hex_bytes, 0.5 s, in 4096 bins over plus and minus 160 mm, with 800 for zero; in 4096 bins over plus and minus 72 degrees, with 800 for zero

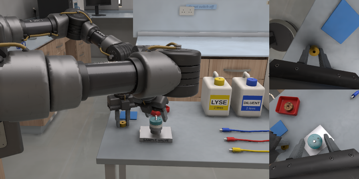R 79 450 919, 27 85 45, 86 1 -52, 60. L -49 522 998, 0 100 0, 95 0 32, 28. Camera 537, 0 35 94, 100 0 0

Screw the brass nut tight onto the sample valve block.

6DEA6A45279C7F48917377608844F48088016DCFFA
